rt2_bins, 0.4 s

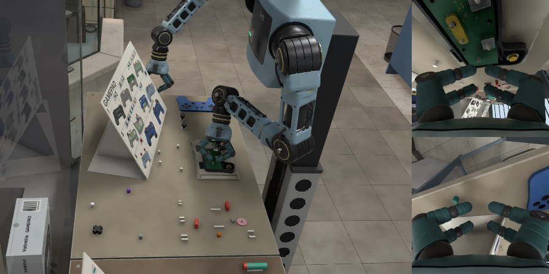R 371 -367 35, 8 24 -97, -95 32 0, 22, tips 19 -19 109, 19 19 109, -19 19 109, -19 -19 109. L 202 72 42, 13 49 -86, -96 27 0, 11, tips 19 14 109, 19 -13 109, -19 -13 109, -19 14 109. Base. Camera 520 1326 1069, -18 -79 -58, -98 13 12

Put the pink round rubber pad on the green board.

0 152 130 114 128 128 126 204 128 128 128 128 128 128 128 128 128 128 128 128 128 128 128 128 128 128 231 128 128 128 128 128 128 128 128 128 128 128 128 128 128 128
